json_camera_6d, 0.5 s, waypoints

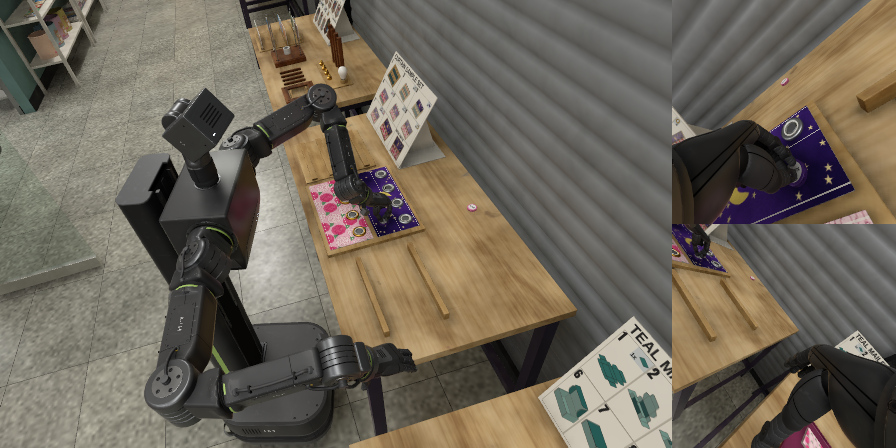R 100 303 918, 13 70 70, 84 -45 30, 81, tips 13 -10 103, 18 89 104, 3 89 105, -11 90 102, -24 88 86. L 155 -19 1481, 15 70 70, -88 41 -22, 2, tips 13 -32 104, 20 -47 106, 5 -47 105, -8 -34 56, -18 -33 50. Base. Camera 1065, -13 -71 -70
{"right": {"position": [0.100, 0.303, 0.918], "rotation": [-0.528, -0.548, 0.649, 0.839, -0.452, 0.302], "gripper": 0.081, "thumb": [0.013, -0.010, 0.103], "index": [0.018, 0.089, 0.104], "middle": [0.003, 0.089, 0.105], "ring": [-0.011, 0.090, 0.102], "little": [-0.024, 0.088, 0.086]}, "left": {"position": [0.155, -0.019, 1.481], "rotation": [0.443, 0.587, -0.678, -0.884, 0.412, -0.221], "gripper": 0.002, "thumb": [0.013, -0.032, 0.104], "index": [0.020, -0.047, 0.106], "middle": [0.005, -0.047, 0.105], "ring": [-0.008, -0.034, 0.056], "little": [-0.018, -0.033, 0.050]}, "base": [0.000, 0.000, 0.000]}

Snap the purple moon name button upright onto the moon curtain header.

{"right": {"position": [0.099, 0.304, 0.918], "rotation": [-0.528, -0.547, 0.649, 0.839, -0.452, 0.302], "gripper": 0.081, "thumb": [0.013, -0.010, 0.103], "index": [0.018, 0.089, 0.104], "middle": [0.003, 0.089, 0.105], "ring": [-0.011, 0.090, 0.102], "little": [-0.024, 0.088, 0.086]}, "left": {"position": [0.156, -0.012, 1.487], "rotation": [0.443, 0.587, -0.678, -0.884, 0.412, -0.221], "gripper": 0.003, "thumb": [0.013, -0.031, 0.105], "index": [0.019, -0.047, 0.106], "middle": [0.005, -0.048, 0.105], "ring": [-0.009, -0.034, 0.056], "little": [-0.017, -0.033, 0.050]}, "base": [0.000, 0.000, 0.000]}
